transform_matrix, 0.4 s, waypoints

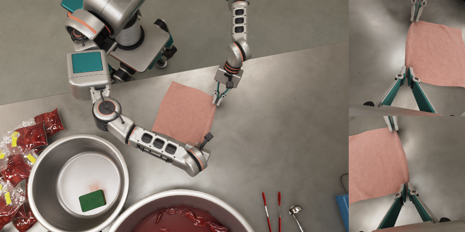R 738 -382 22, -5 37 -93, 99 16 1, 6. L 696 -164 22, 8 -50 -86, -99 -16 0, 7. Camera 748 -588 1219, -14 21 -97, 83 55 0
right matrix: -0.154 0.987 -0.053 0.738 0.916 0.163 0.367 -0.382 0.371 0.008 -0.929 0.022; gripper: 0.006
left matrix: 0.136 -0.987 0.082 0.696 -0.852 -0.159 -0.499 -0.164 0.506 -0.002 -0.863 0.022; gripper: 0.007

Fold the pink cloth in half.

right matrix: -0.156 0.987 -0.044 0.736 0.915 0.161 0.370 -0.384 0.372 0.017 -0.928 0.024
left matrix: 0.132 -0.987 0.092 0.693 -0.856 -0.160 -0.491 -0.165 0.500 -0.014 -0.866 0.025; gripper: 0.006
